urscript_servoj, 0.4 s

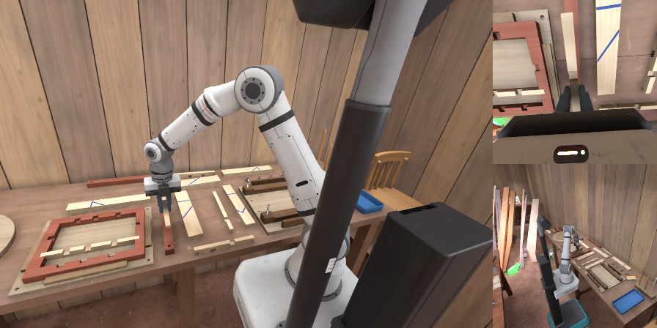R joints -48 28 104 -1 48 46, 411 385 110, 0 -1 -100, 4 -100 1, 15. Torso joints 500. Base. Camera -291 395 626, 83 -35 -43, -35 -93 9
servoj([-0.8363, 0.4956, 1.8097, -0.0153, 0.8458, 0.8073])
rq_move(219)
set_torso([0.500])
set_base([0.000, 0.000, 0.0000])

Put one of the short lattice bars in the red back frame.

servoj([-0.9679, 0.7128, 1.4648, -0.0064, 0.9677, 0.9511])
rq_move(236)
